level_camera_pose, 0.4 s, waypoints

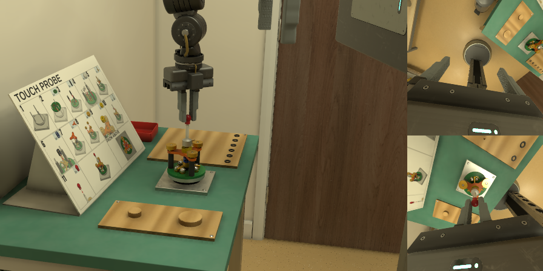R -26 424 1295, 0 100 0, 87 0 48, 16. L 115 140 875, 0 100 0, -18 0 98, 110. Camera 592, 1 34 94, 100 -3 0
R493606574500600500587500548016 L529535469500600500482500598110

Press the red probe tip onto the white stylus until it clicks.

R494608574500600500587500548010
